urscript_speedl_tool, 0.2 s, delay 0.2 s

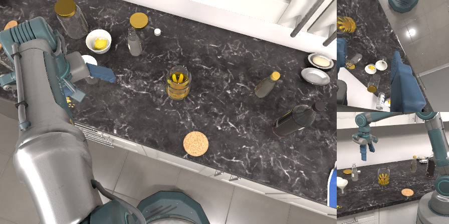R -236 653 255, -1 100 2, -89 0 -45, 90. Camera 1040, 1 95 30, 100 -1 0

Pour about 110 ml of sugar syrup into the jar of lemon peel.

speedl(in_tool([-0.058, -0.089, 0.167, 0.08, -0.55, 0.14]), a=5)
rq_move(0)
